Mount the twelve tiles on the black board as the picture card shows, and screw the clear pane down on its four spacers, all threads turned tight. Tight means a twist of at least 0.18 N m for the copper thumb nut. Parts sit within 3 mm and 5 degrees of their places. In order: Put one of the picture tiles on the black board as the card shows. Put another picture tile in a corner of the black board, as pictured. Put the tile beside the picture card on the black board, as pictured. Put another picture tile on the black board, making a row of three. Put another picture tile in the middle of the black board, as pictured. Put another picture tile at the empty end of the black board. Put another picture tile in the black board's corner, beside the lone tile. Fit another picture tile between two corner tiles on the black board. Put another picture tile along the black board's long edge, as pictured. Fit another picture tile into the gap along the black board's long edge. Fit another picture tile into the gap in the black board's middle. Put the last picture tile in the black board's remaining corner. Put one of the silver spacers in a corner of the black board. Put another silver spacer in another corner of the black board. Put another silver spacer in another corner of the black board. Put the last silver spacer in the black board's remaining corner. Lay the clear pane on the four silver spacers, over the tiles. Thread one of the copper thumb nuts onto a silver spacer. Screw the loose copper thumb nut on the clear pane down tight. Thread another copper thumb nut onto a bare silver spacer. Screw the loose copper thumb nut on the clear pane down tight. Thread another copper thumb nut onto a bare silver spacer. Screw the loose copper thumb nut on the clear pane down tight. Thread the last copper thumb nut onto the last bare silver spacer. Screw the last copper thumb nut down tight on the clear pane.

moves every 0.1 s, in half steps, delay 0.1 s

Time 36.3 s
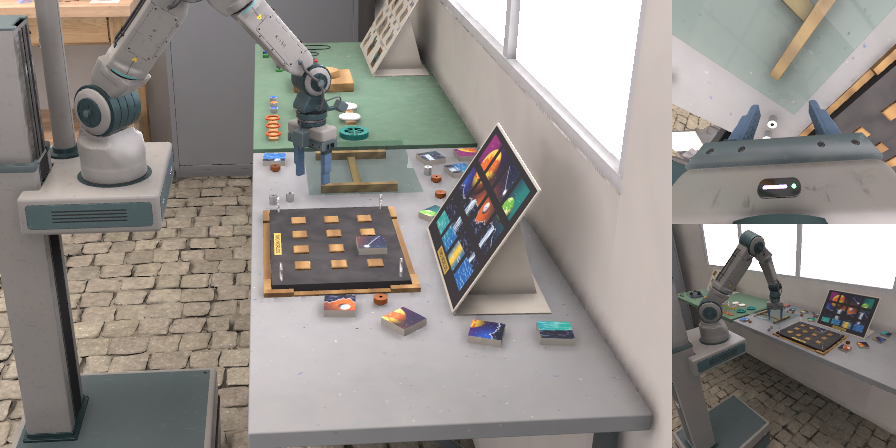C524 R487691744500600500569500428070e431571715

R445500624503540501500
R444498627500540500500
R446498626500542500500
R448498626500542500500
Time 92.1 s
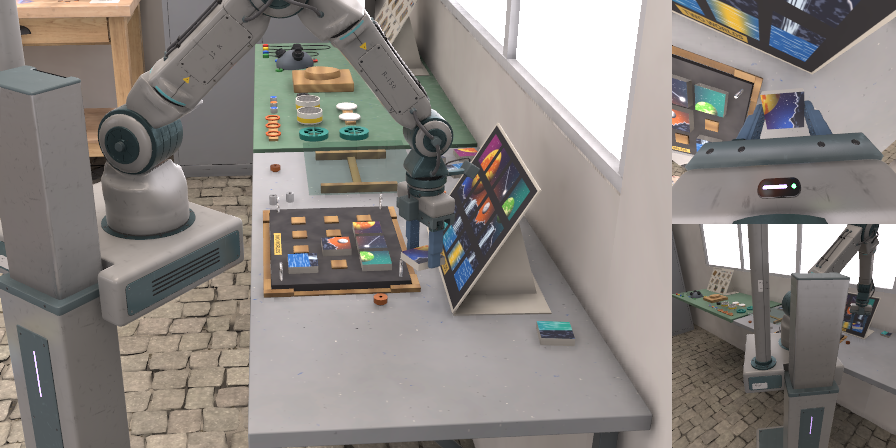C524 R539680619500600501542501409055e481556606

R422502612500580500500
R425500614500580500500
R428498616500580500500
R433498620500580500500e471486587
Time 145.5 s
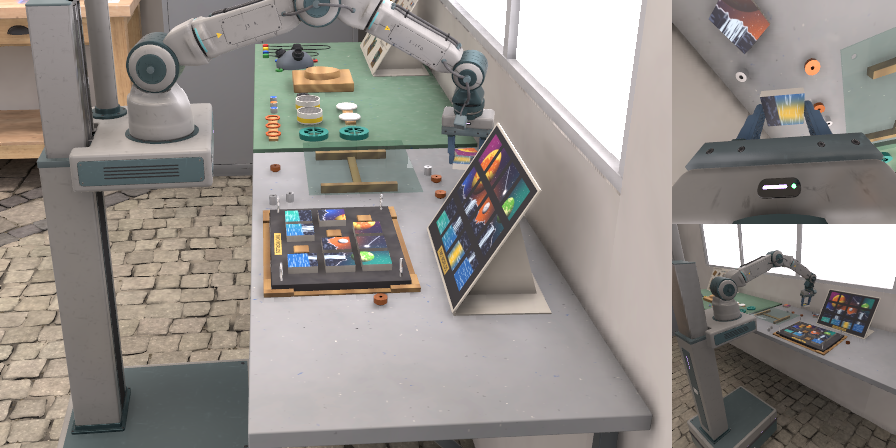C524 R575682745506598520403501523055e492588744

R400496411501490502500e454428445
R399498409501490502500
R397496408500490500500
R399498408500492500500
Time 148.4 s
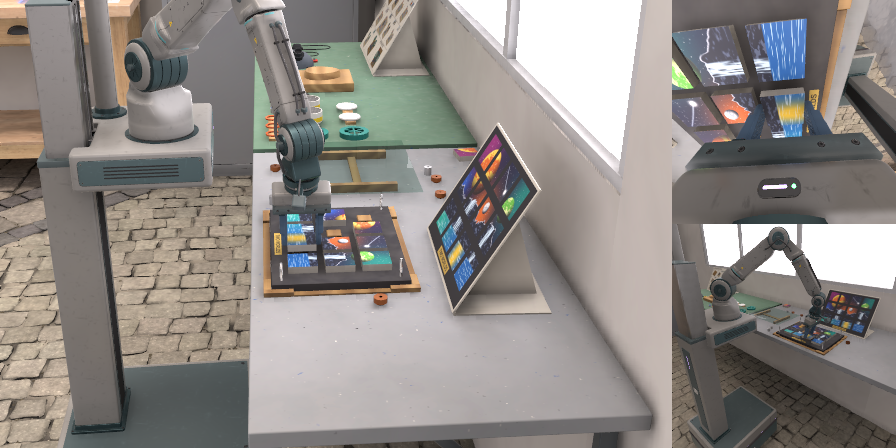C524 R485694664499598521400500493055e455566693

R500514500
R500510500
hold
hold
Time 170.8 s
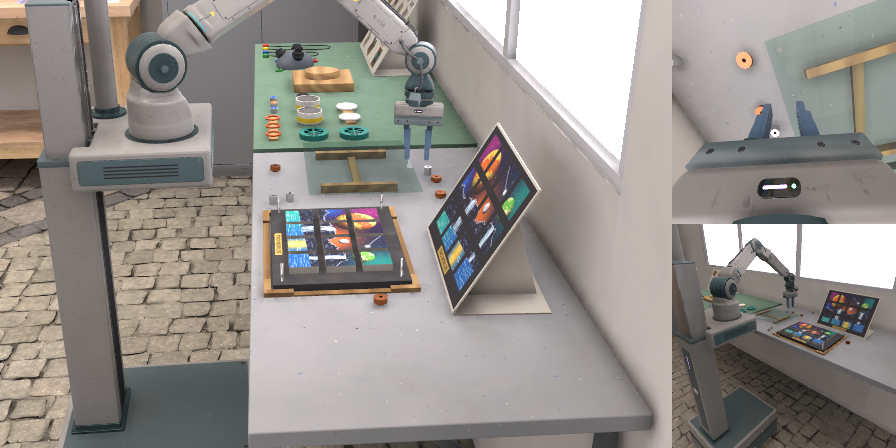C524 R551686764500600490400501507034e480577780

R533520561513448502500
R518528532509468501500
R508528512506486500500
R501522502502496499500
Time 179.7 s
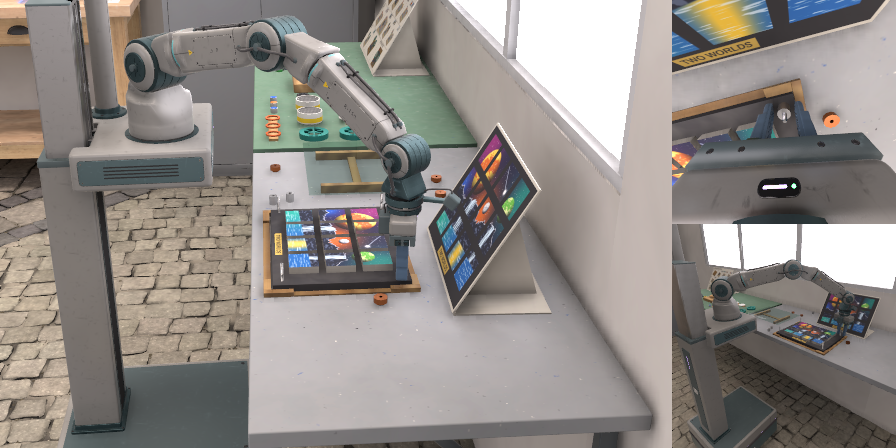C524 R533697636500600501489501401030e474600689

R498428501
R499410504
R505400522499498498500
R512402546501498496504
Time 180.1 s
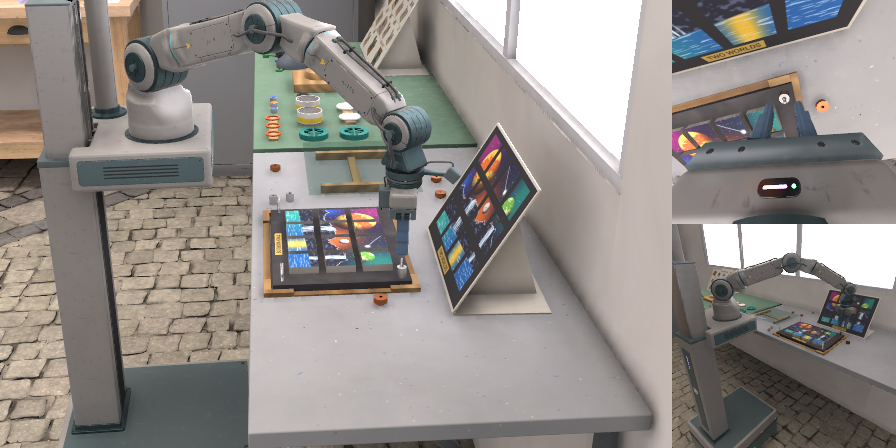C524 R533682636500600501489501401030e473592691

R524418585500496492500
R534442617499496490500
R543470635498494488500
R548490638500494485500
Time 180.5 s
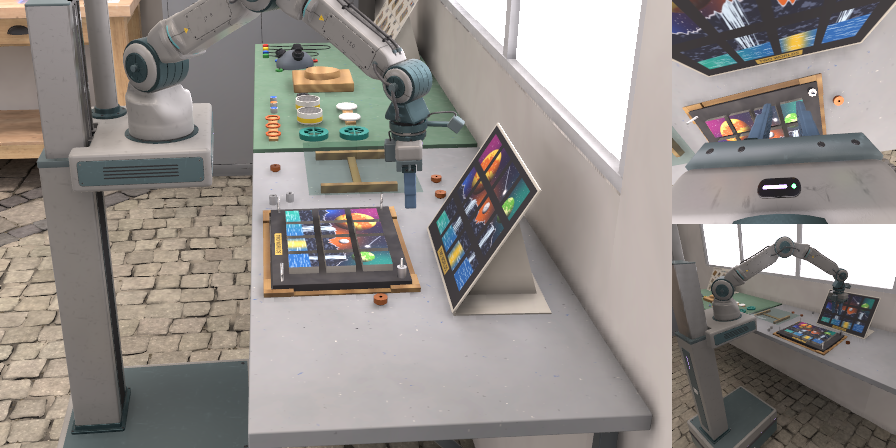C524 R539667655507600500492501400034e470574701

R553498634500494485500
R559498631500494485500
R566496628500494485500
R573496624502494485500
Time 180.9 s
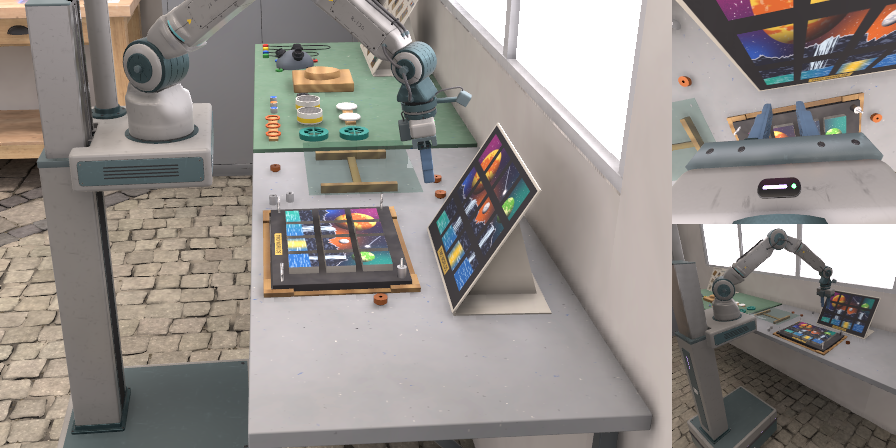C524 R550666683517598500497500400034e470565715

R579496622502494485500
R583498621500494485500
R589504619500494485500
R591516614500494485500
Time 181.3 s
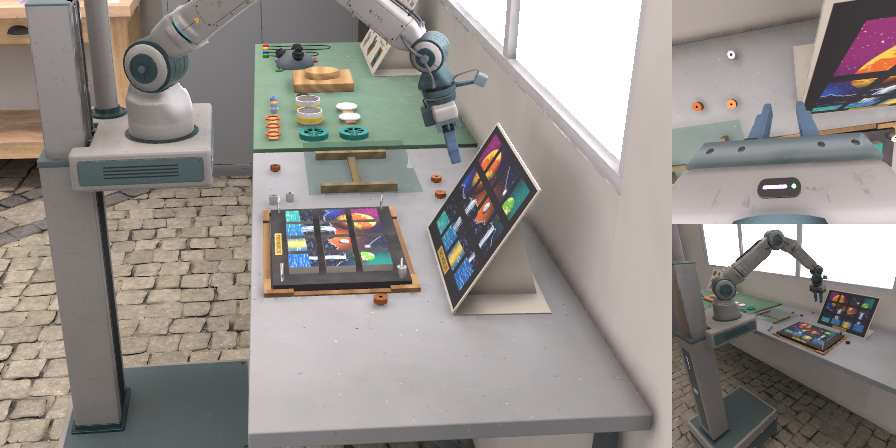C524 R567665709528596501501501400034e475565726

R595542605502494485500
R594568597502494485500
R580588576500494487500
R558590551501496489500
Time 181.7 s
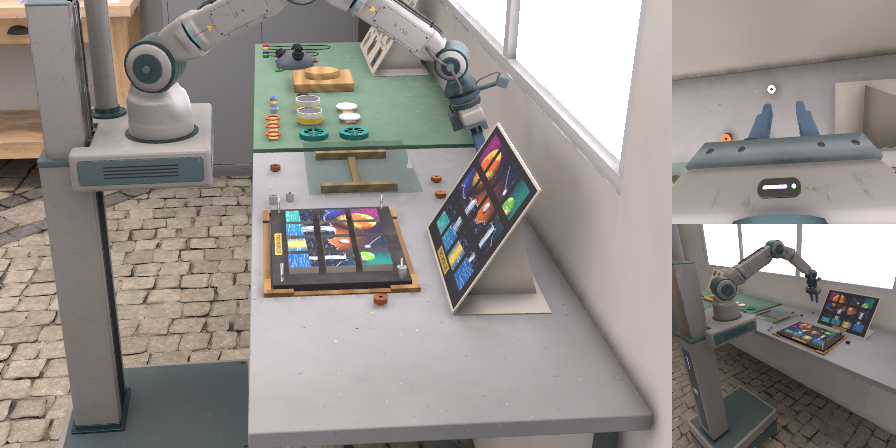C524 R586676730537593503505501400034e486577736

R530578524
R511560509501498496500
R500540500
R499520498
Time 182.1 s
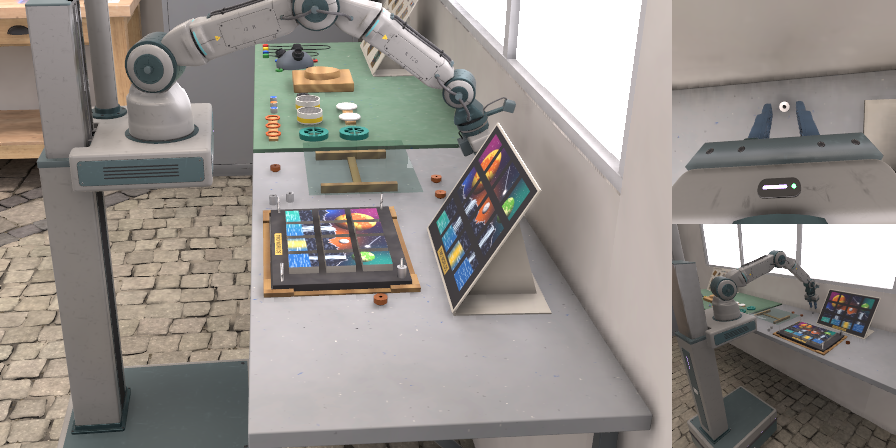C524 R592691736540591504507501400034e493591739

R499508498
hold
hold
hold
R500508500
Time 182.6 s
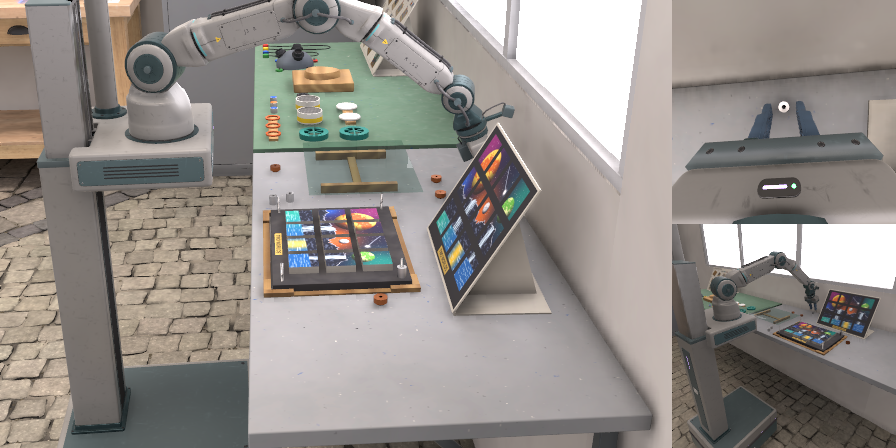C524 R592692735541591504507501400034e493593739

R500518500
R499528502
R499532502
R501530502
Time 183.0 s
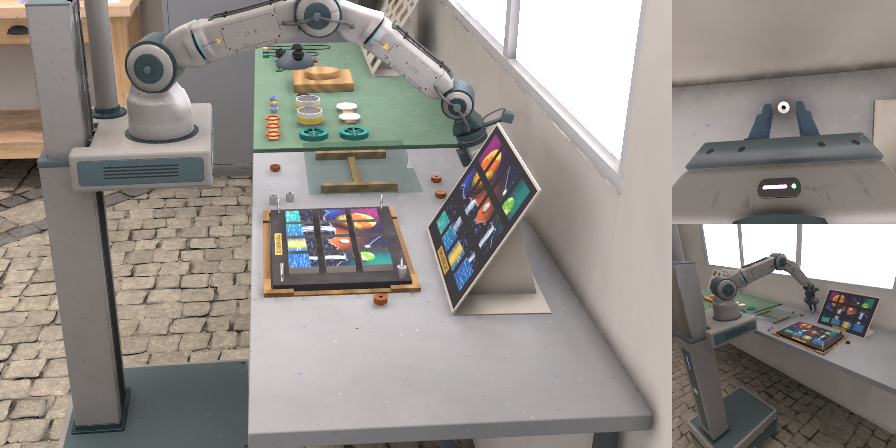C524 R592697735540591504507501400034e494595739

R502524499
R500516500
hold
R500500500
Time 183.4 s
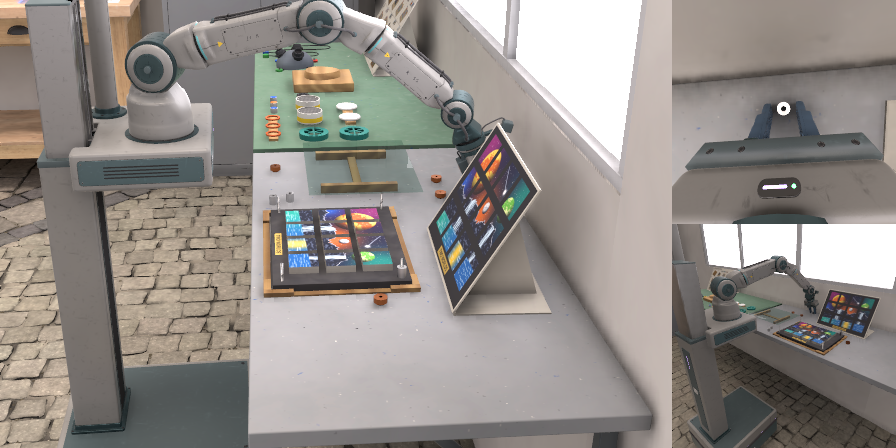C524 R592701736540591504507501400034e495598739

R500500500500500500476
hold
hold
hold
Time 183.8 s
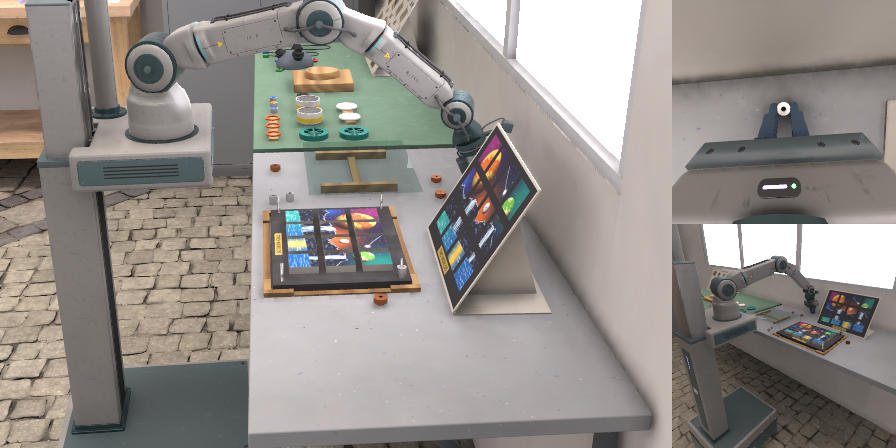C524 R592701736541591504507501400016e495598739

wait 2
R500480500
R500456500
R495430497500498500500
R482420495500492500500
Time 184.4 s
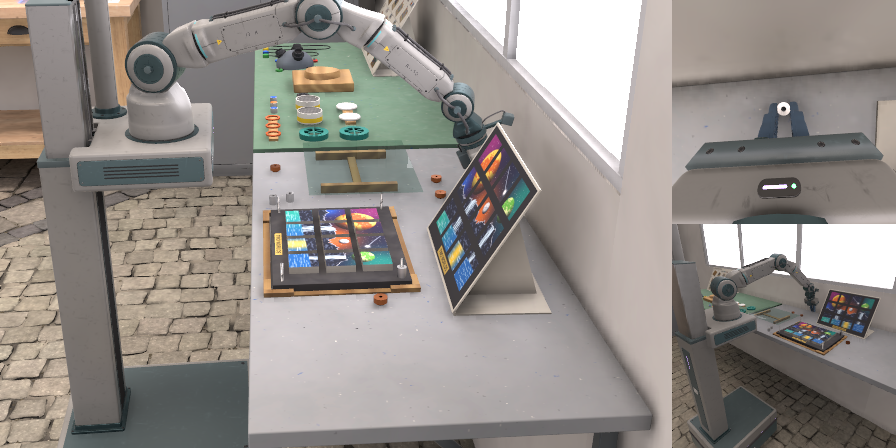C524 R592695736541591504507501400016e494596739

R453418483500478500500
R420428472500464500500
R397456462501452502500
R386484462501446502500e434442401
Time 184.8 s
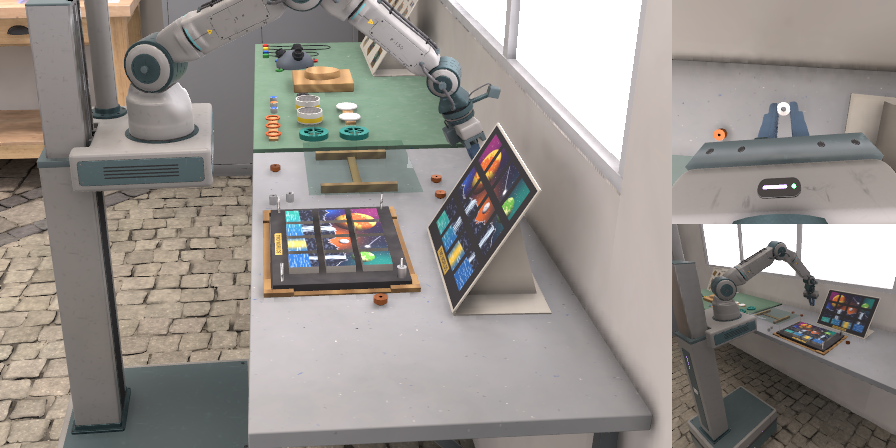C524 R580680732540591511525500403016e486579732

R382500463501444502500e431458398
R380500463502444501500e429468398
R380498461502442501500
R384500462501442502500
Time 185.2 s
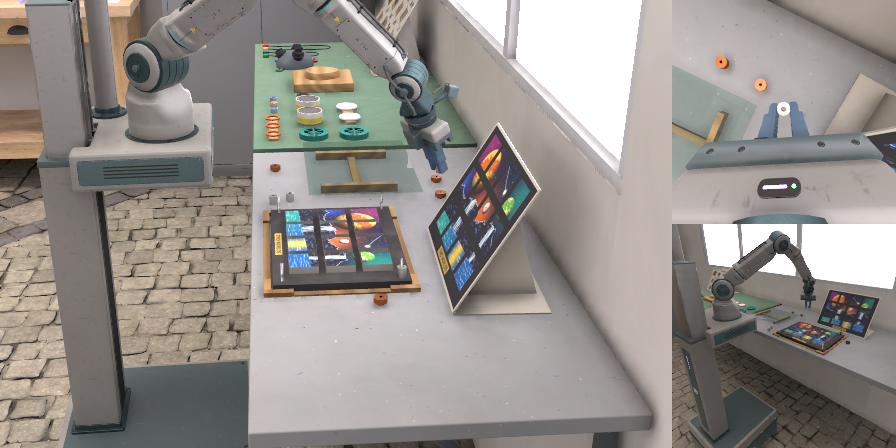C524 R556679724532591525561501420016e472569711

R386500464500442500500
R391502466500444500500
R410512471502452501500
R435522480502462501500
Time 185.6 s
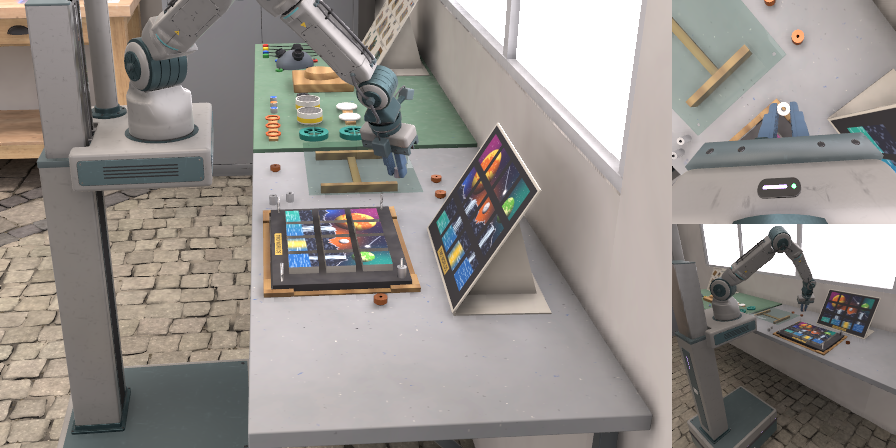C524 R533679717520591535587500450016e457566696

R464530490501476502500
R486528494498488501500
R498520499
R500512500500498500500
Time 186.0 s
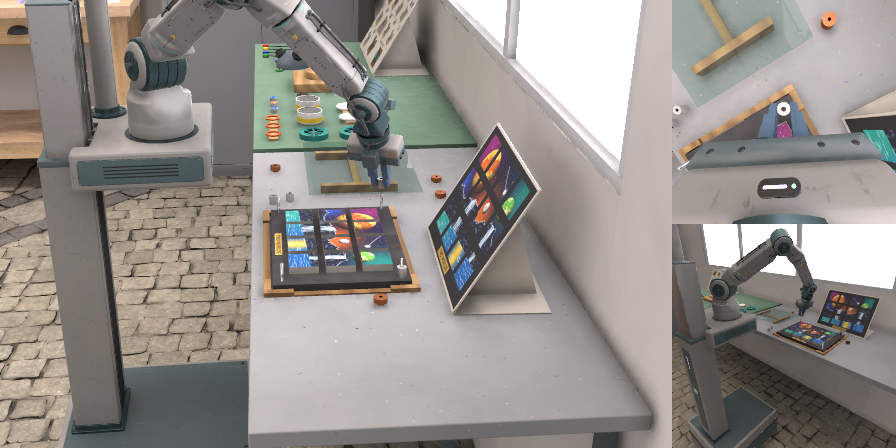C524 R527684714514591538593501464016e454569689

R500504500
R500502500
hold
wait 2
R502504499
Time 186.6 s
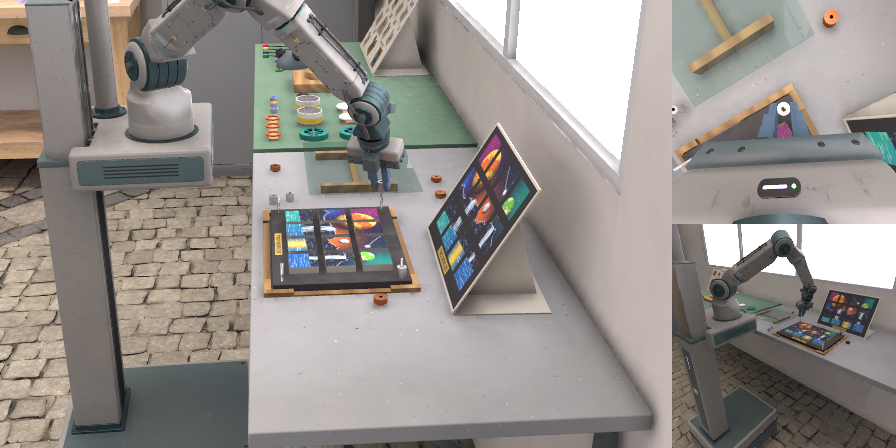C524 R527685715513591538594501465016e455570689

R502510499
R500516500
R498518501
R500514500
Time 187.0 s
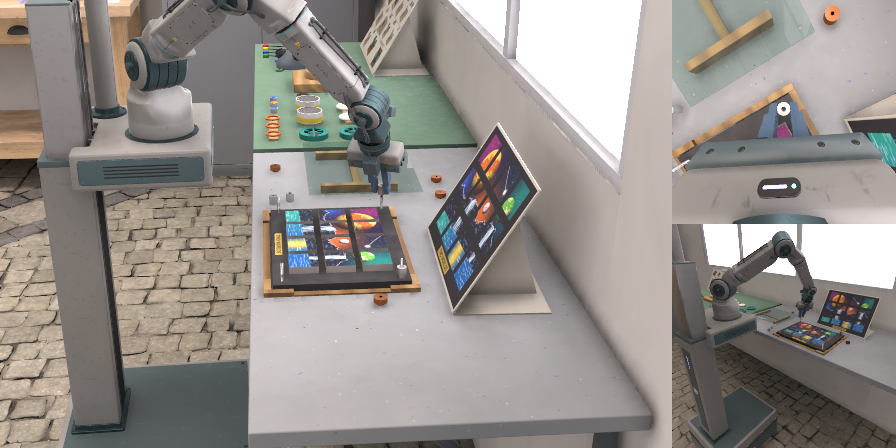C524 R527688714513591538594501465016e456571688

hold
R500502500
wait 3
R501508502
R501518502
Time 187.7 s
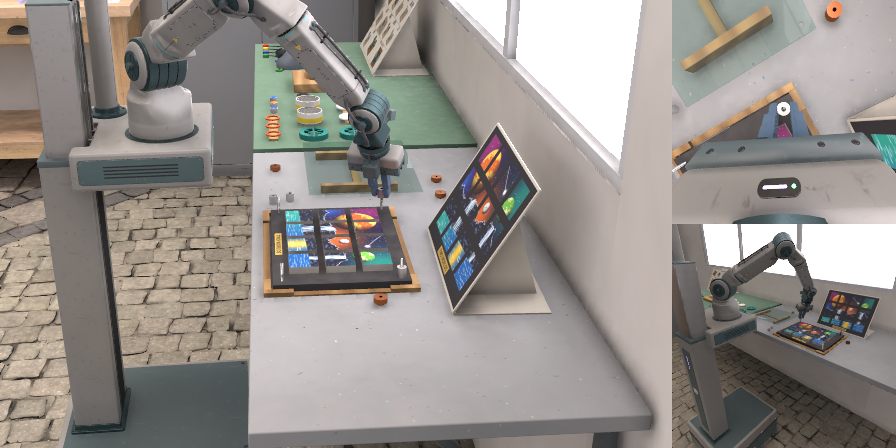C524 R527689714513591538594501465016e457573688

R500526500
R500528500
R500524500
R500520500
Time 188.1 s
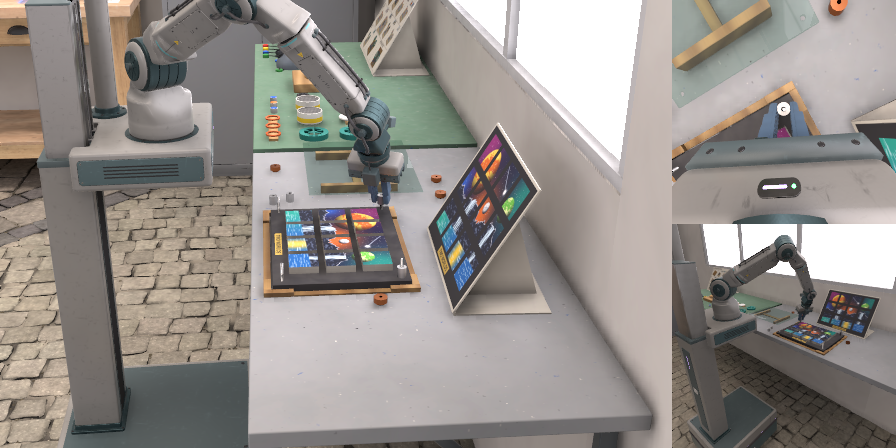C524 R527694715513591539594501465016e458576687

R500512500
R500506500
hold
hold
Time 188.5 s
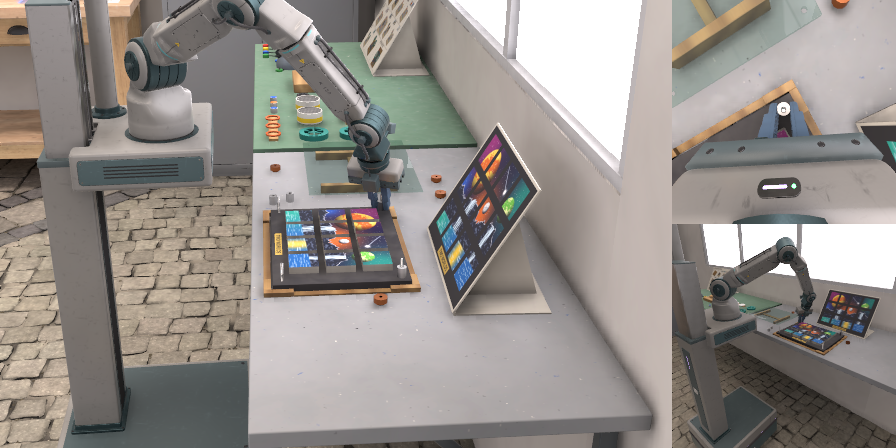C524 R527697715514591538594501465016e459578687

R500502500500500500515
R500502500500500500514
hold
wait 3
R500482500
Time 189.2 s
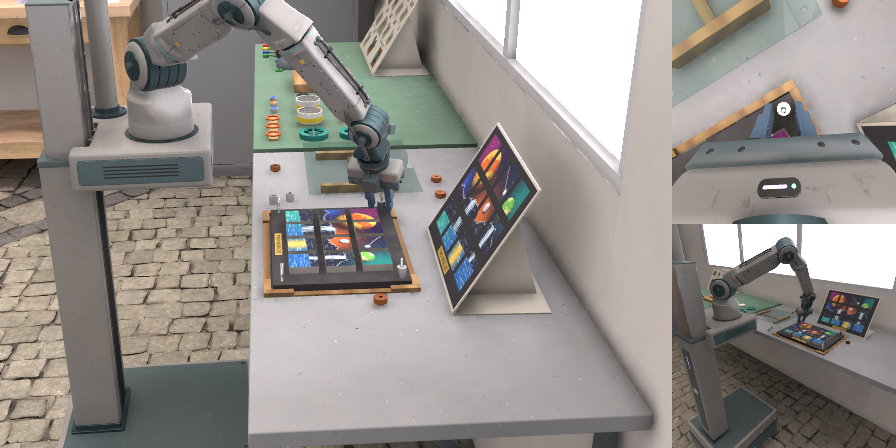C524 R527697715514591539594501465030e459578686

R500460500
R500434500
R496424501500502500500
R484436509496510501500
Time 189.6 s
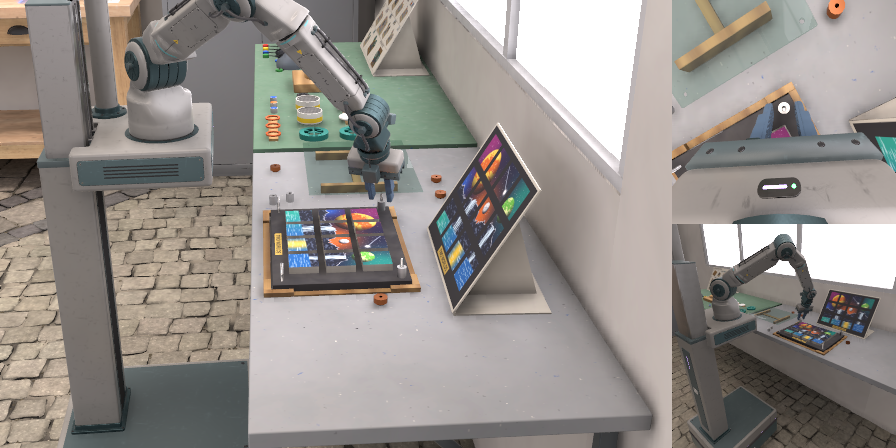C524 R527689715514591538594501465030e457573688

R467458516491520505504
R438482529483536512500
R414496539476550516500
R399502545473558521500
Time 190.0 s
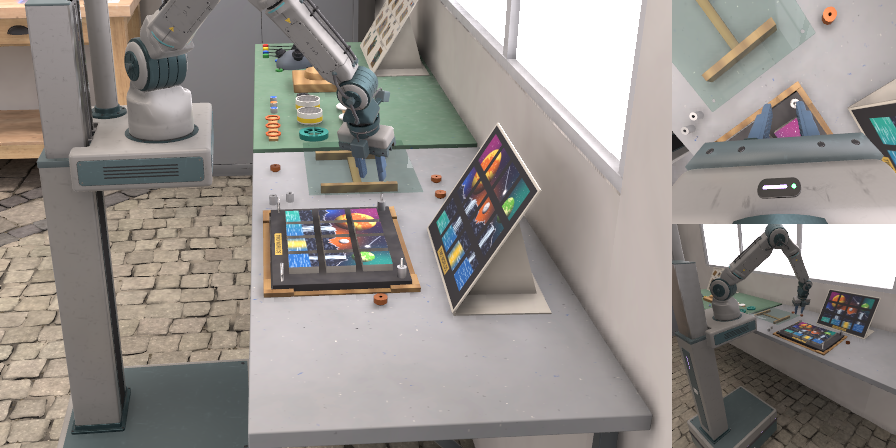C524 R520680718515594530587501451034e451559698

R394500545474562525500
R396498544477562526500
R399496545480562529500
R403498544483562532500
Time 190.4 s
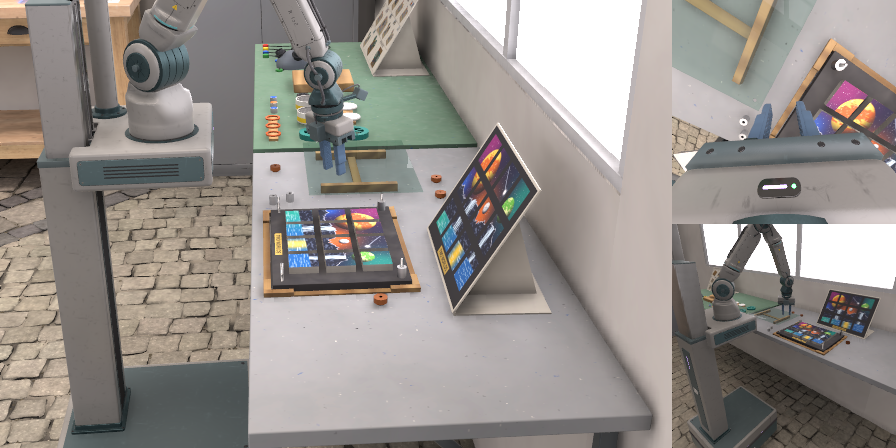C524 R499680727508599507558501419034e451544726

R410504540485560534500
R426526531490552530500
R444546523493542525500
R470556511497528518500
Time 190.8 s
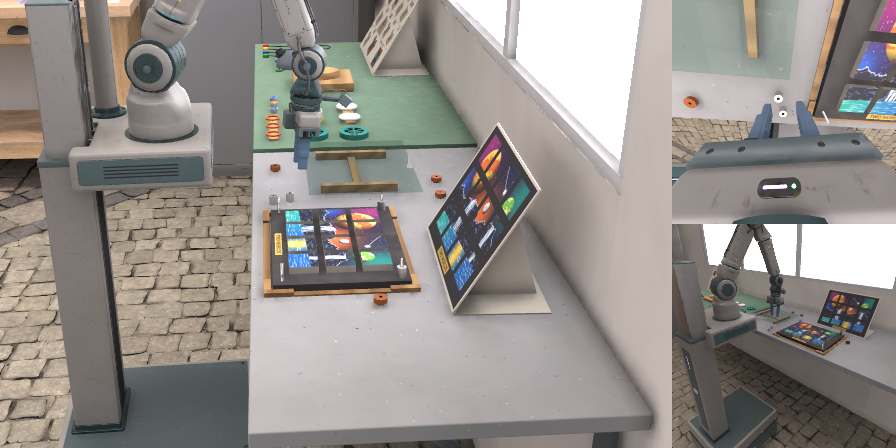C524 R480681735488599498520501402034e452542743

R489550505499514509500
R496534501
R499520498
hold
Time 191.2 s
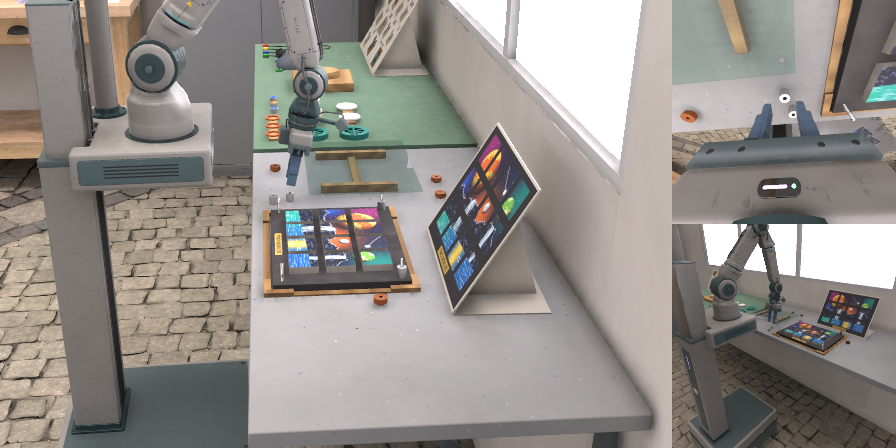C524 R476691737479598499506500400034e463550744

hold
hold
hold
R500510500
R498522499
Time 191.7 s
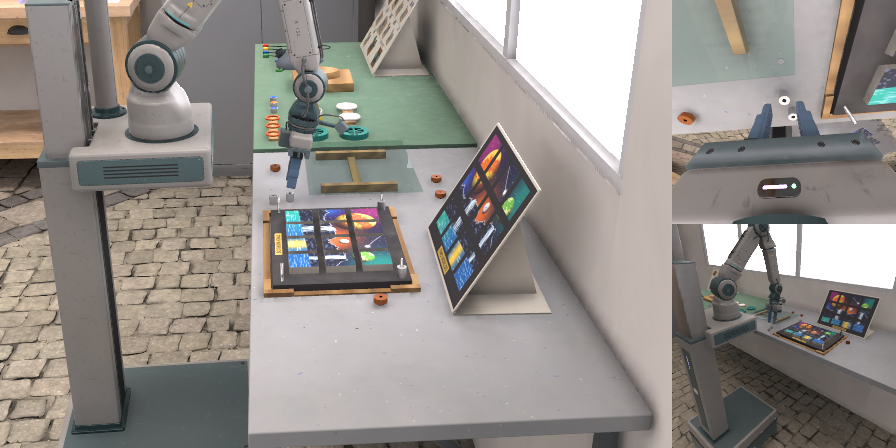C524 R476692737479598499506500400034e464550744

R497530497
R498532499
R498530499
R498526501
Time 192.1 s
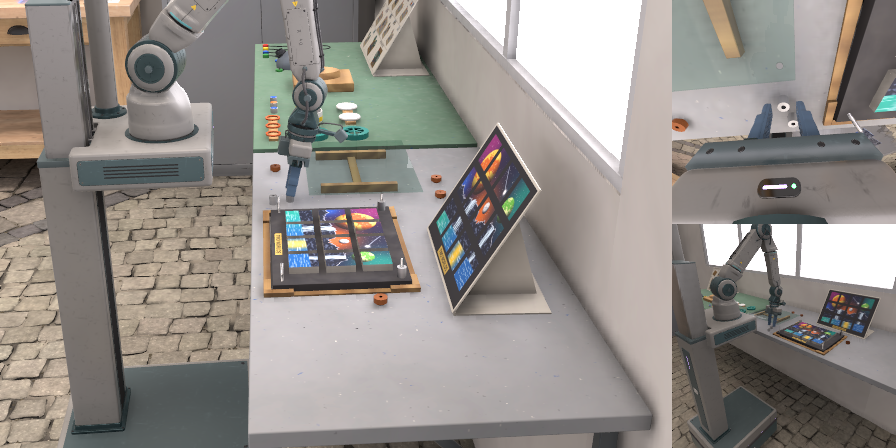C524 R476698736479598499506500400034e468554743

R500516500
hold
hold
R500500500500500500476
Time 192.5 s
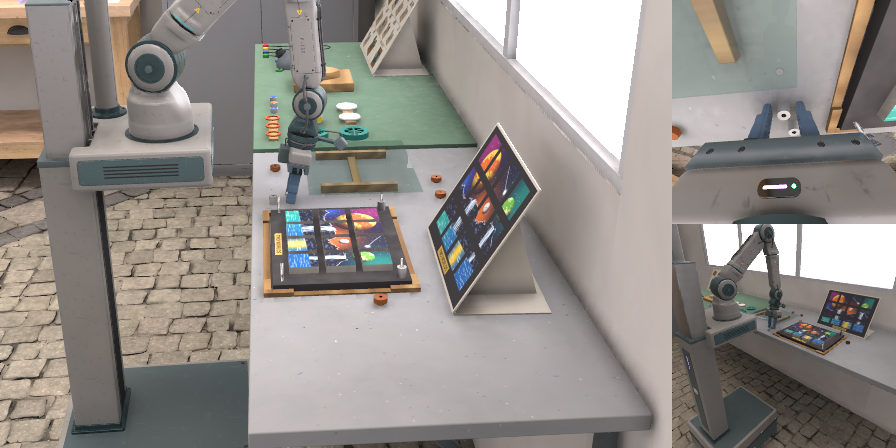C524 R476702736479598499507500400034e471557743

hold
hold
hold
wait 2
R500482500
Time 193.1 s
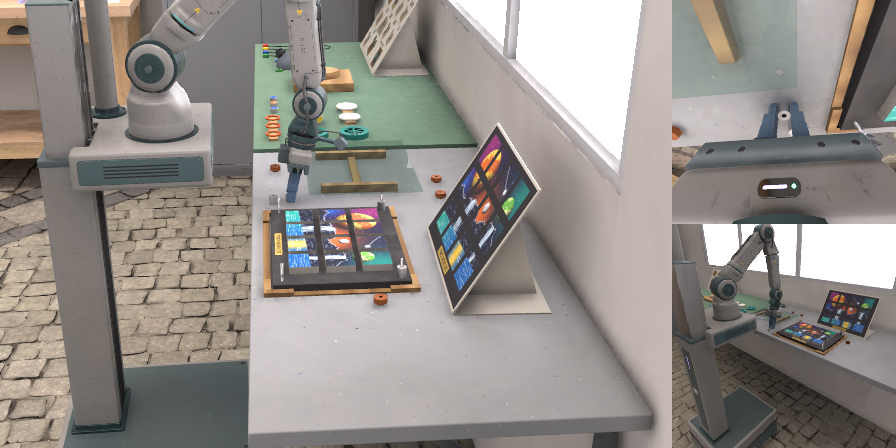C524 R476702736479598499506500400017e471557743

R500462500
R498434494500502500500
R495418485500508500500
R492416459500522500500
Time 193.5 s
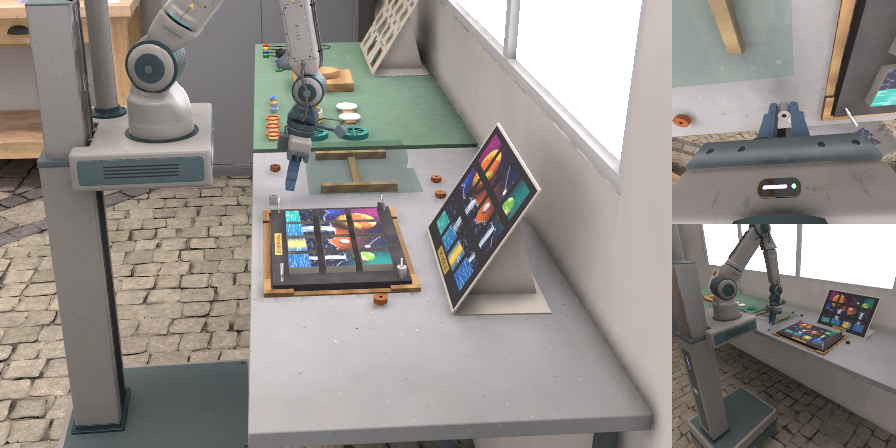C524 R476692736480598499505500400017e465552743

R487428431501536502500
R483456411502546501500
R482484405500550500500
R484508421500546500500
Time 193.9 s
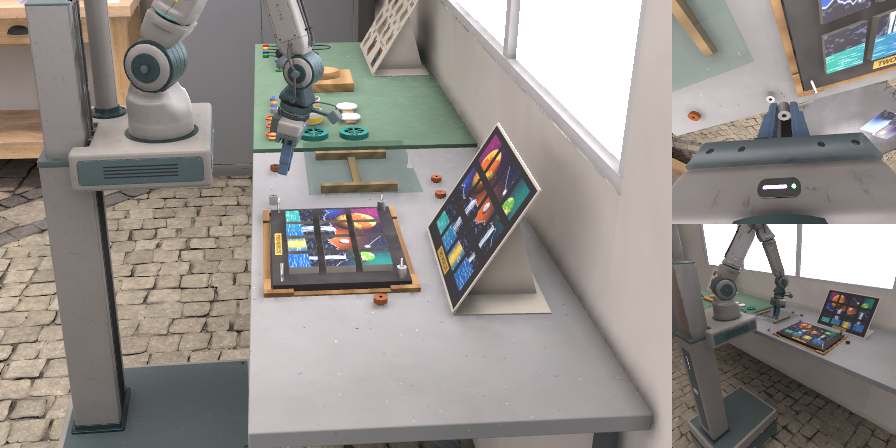C524 R473679721480598505479501402017e451542737

R489522443500538500500
R494528468500524500500
R498528486498512501500
R499520498
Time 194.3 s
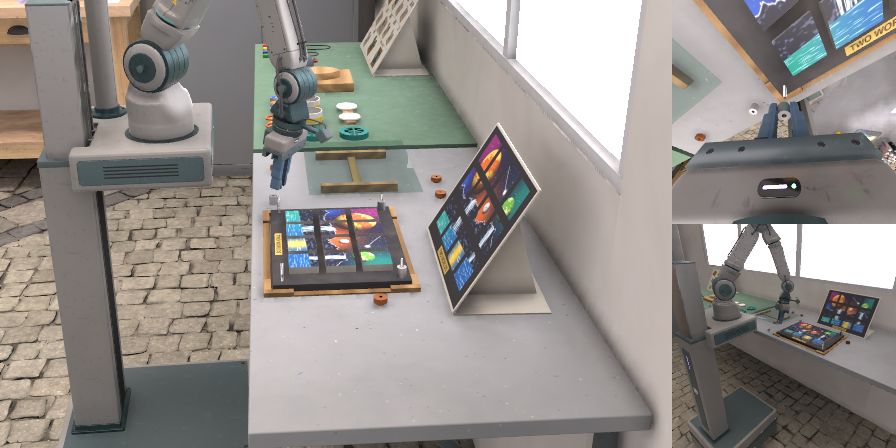C524 R471684711482598510457501410017e453545728

R500510500
hold
R498502501
hold
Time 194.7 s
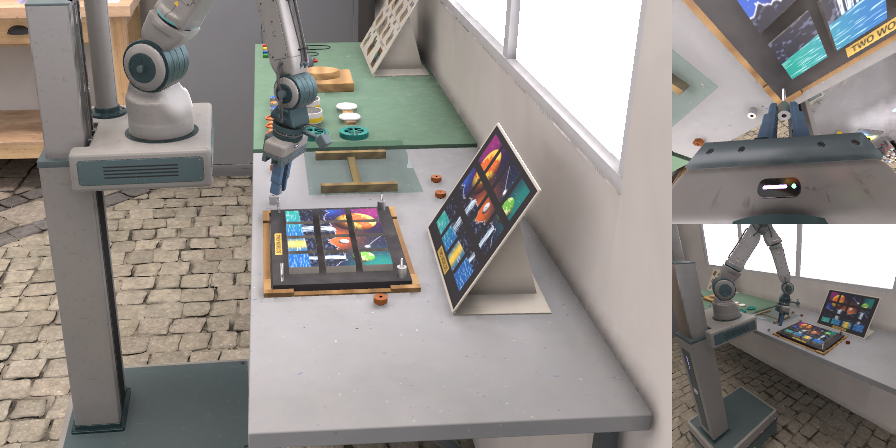C524 R471686711482598509456500410017e455547727

hold
hold
R502504499
R502510499
R502514499
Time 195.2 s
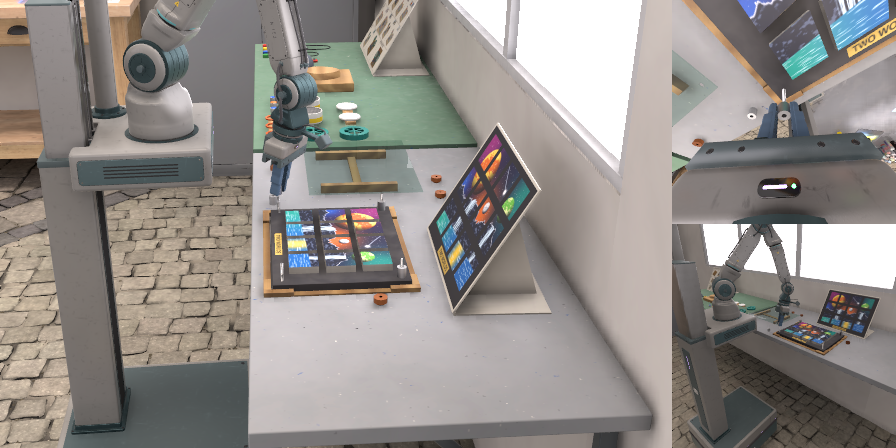C524 R471687711482598509456500410017e456547727

R499514498
R500510500
R501510502
hold
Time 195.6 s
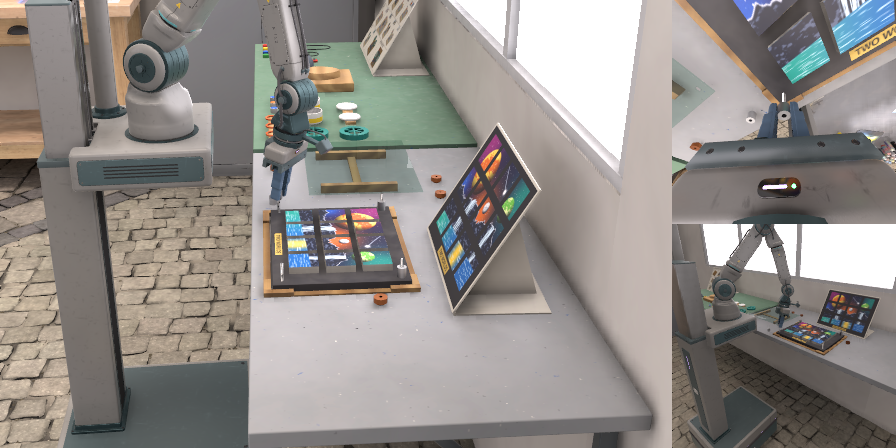C524 R471689710482598509456500410017e458549726

hold
hold
R501508502
R501518502
R501526502
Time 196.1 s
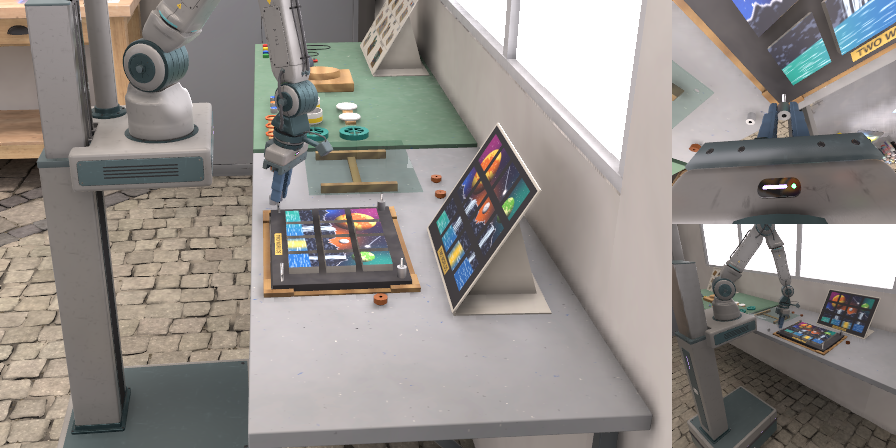C524 R471690710482598509456500410017e459550726

R501528502
R500524500
R500520500
R500514500
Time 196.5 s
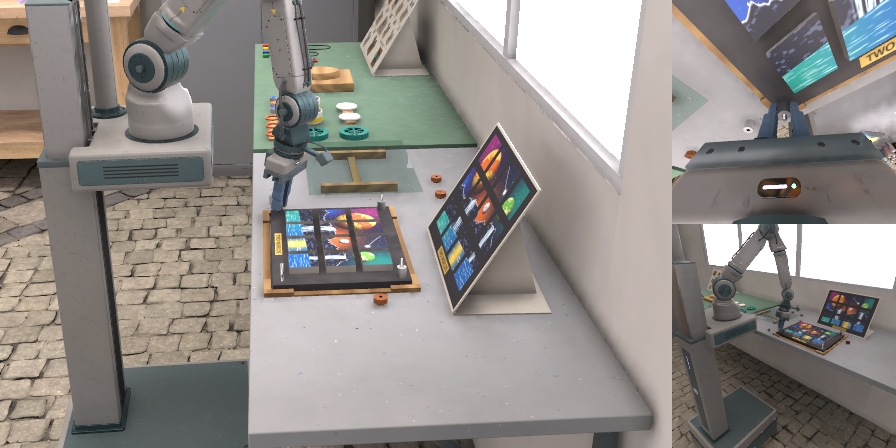C524 R471696710481598510456500410017e462554723

hold
R500502500
hold
hold
R500500500500500500515
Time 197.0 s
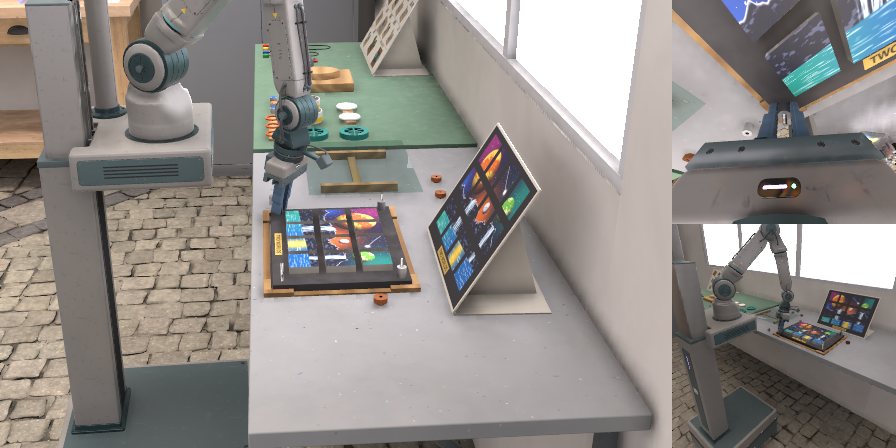C524 R471697710481598509456500410017e464555722

R500500500500500500513
hold
hold
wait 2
R500482500
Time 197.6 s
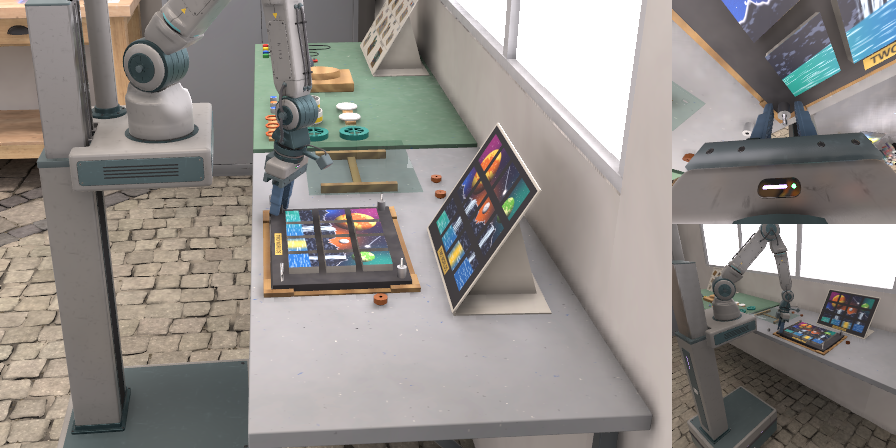C524 R471697711481598509456500410030e464555722

R500460500
R498434501
R497424503
R495434518
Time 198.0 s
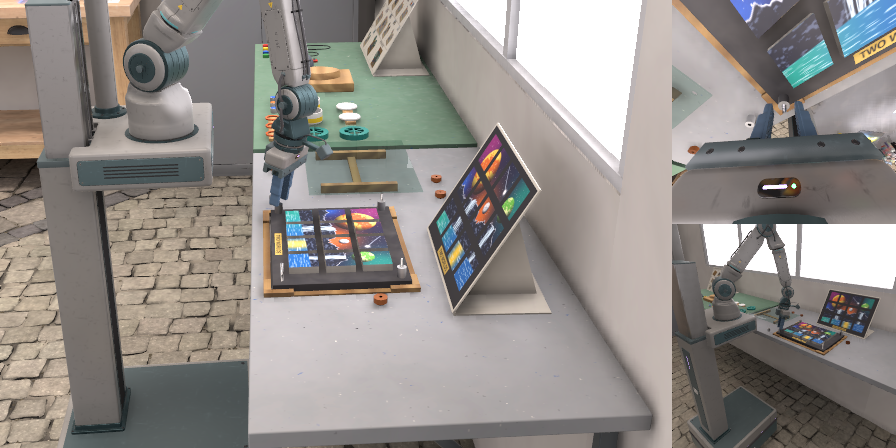C524 R471690710482598509456500410030e458550726

R491458540500500500504
R487482569
R483502589
R483528582
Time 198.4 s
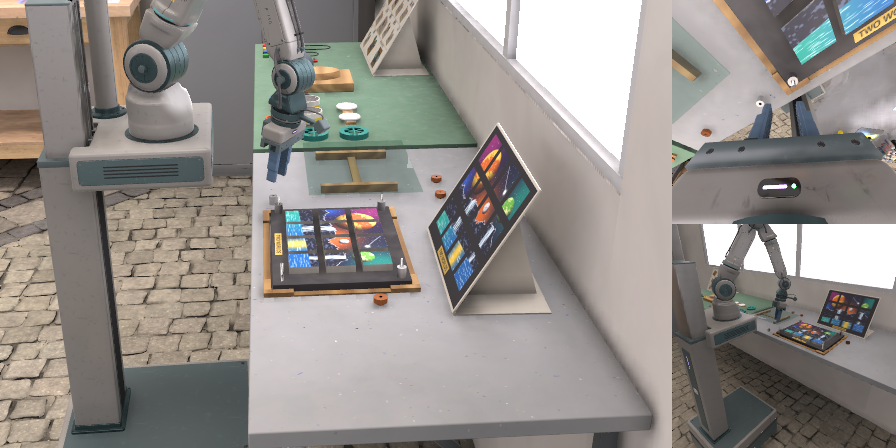C524 R469680718482598509456500410034e449542733

R486548563
R492556536
R498550515
R501532504
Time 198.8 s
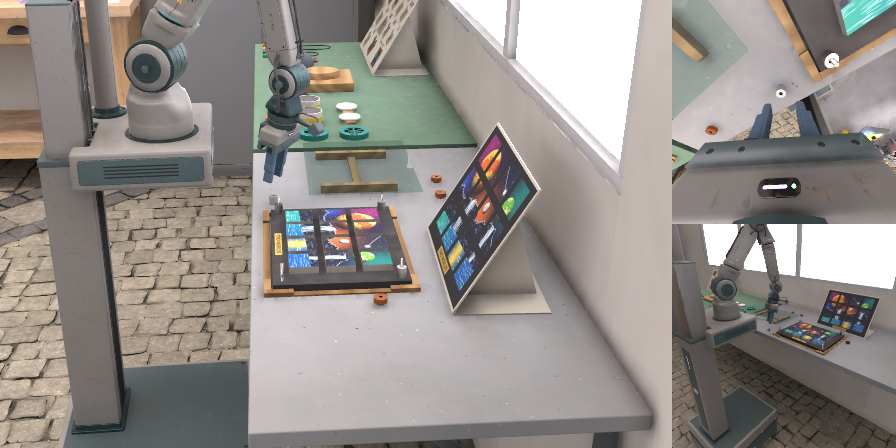C524 R467688732482598509456500410034e456545737

R502516499
hold
hold
R500500500
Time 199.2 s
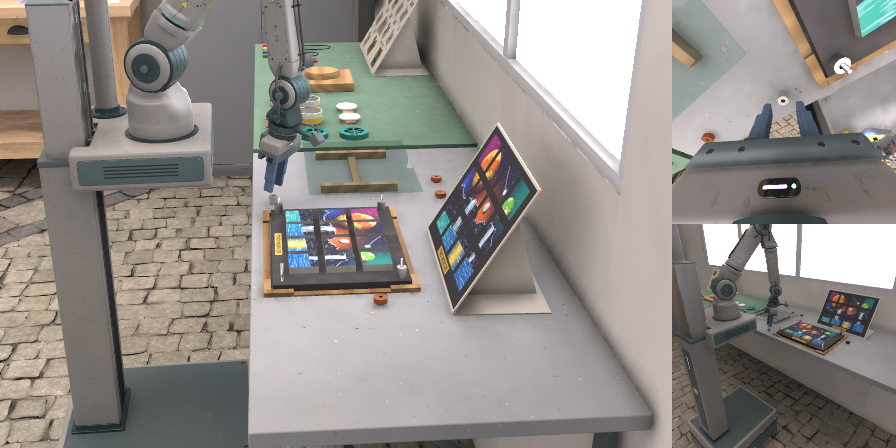C524 R467693732482598509456500410034e461549735

hold
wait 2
R498508501
R499520502
R499528504
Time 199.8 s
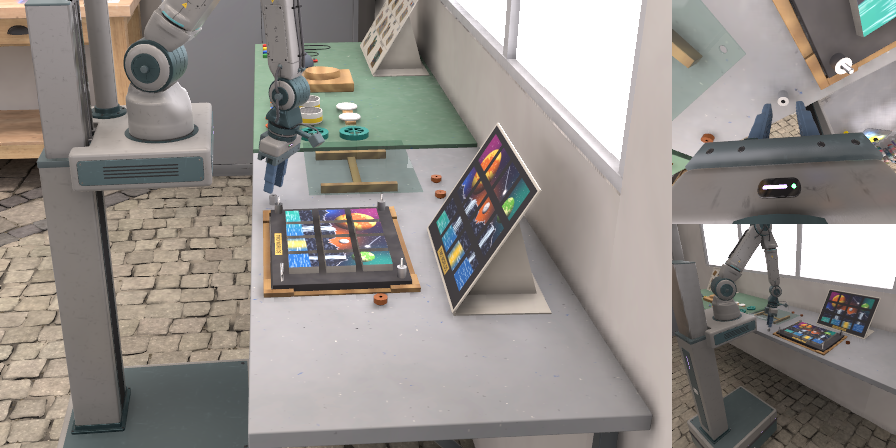C524 R466694732482598509456500410034e461549735

R499530504
R499528502
R500524500
R502516499
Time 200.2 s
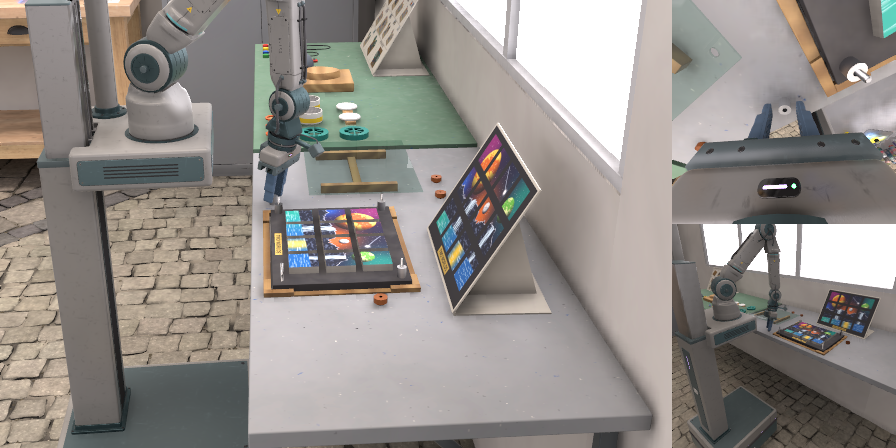C524 R466700733482598509456500410034e466554733

R502508499
hold
hold
R498500501500500500476
hold
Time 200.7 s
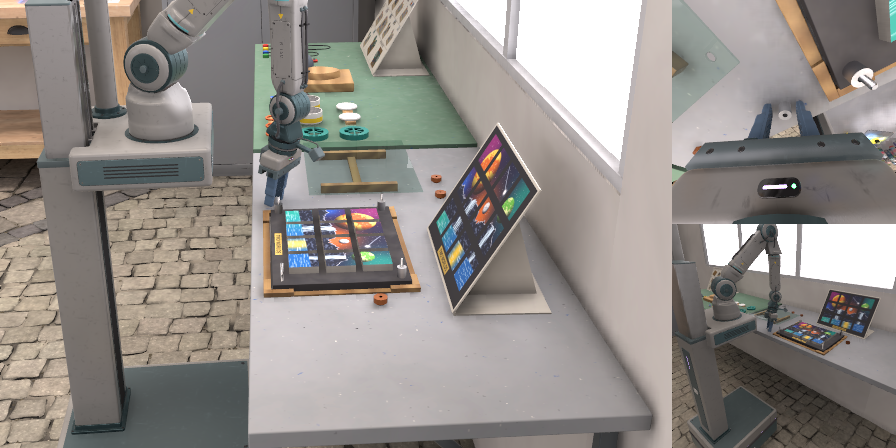C524 R466701733482598509456500410034e468556732

hold
hold
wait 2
R500480500
R500458500
